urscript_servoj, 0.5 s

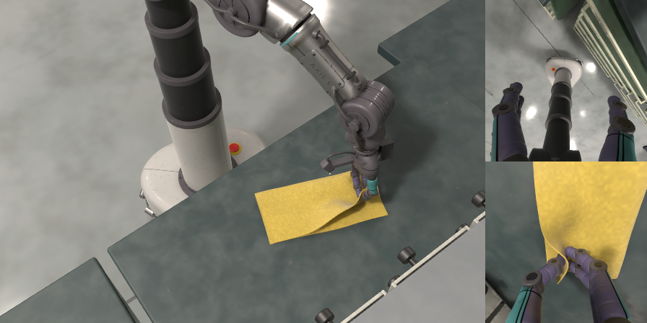R joints 94 24 -8 40 -2 -44 -141, 427 -407 909, 10 -19 -98, -46 86 -21, 0, tips 0 -4 97, 8 4 99, -8 2 97. L joints 122 10 71 104 119 72 -6, 276 -9 1087, 0 0 -100, 0 -100 0, 83, tips 0 50 96, 8 -49 97, -8 -49 97. Torso joints 415. Camera 372 -890 1692, -16 55 -82, 98 17 -8
servoj([1.6406, 0.4171, -0.1369, 0.6988, -0.0338, -0.7701, -2.4525]) # right
rq_move(255) # right
set_thumb([0.000, -0.004, 0.097]) # right
set_index([0.008, 0.004, 0.099]) # right
set_middle([-0.008, 0.002, 0.097]) # right
servoj([2.1249, 0.1715, 1.2332, 1.8068, 2.0738, 1.2531, -0.1120]) # left
rq_move(0) # left
set_thumb([0.000, 0.050, 0.096]) # left
set_index([0.008, -0.049, 0.097]) # left
set_middle([-0.008, -0.049, 0.097]) # left
set_torso([0.415])

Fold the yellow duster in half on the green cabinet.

servoj([1.6150, 0.4029, -0.1533, 0.6801, -0.0347, -0.7479, -2.4085]) # right
set_thumb([0.000, -0.006, 0.097]) # right
set_index([0.008, -0.005, 0.095]) # right
set_middle([-0.008, -0.004, 0.094]) # right
